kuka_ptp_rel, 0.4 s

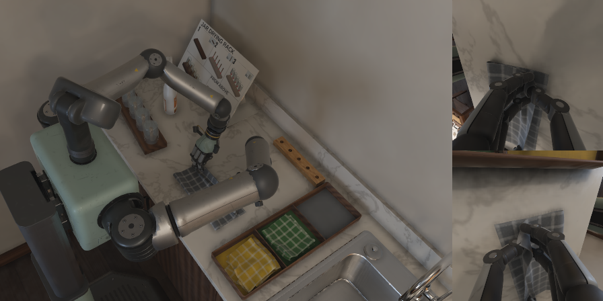R joints 101 15 -128 80 -64 37 -26, 502 -124 938, -37 3 -93, -93 0 37, 0, tips 0 -7 145, 23 -3 145, 0 10 149, -23 0 145. L joints 100 12 -128 76 -66 38 -28, 511 113 936, -38 -3 -93, 93 0 -38, 0, tips 0 5 146, 23 1 146, 0 -11 149, -23 2 146. Torso joints 809. Base. Camera -126 -766 2320, 42 49 -76, 81 -59 8

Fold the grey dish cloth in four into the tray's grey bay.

R: PTP_REL {A1 -0.29, A2 -0.69, A3 -0.46, A4 -1.14, A5 -0.23, A6 0.63, A7 -0.51}
L: PTP_REL {A1 -0.46, A2 -0.32, A3 -0.10, A4 -0.95, A5 -0.18, A6 0.27, A7 -0.68}
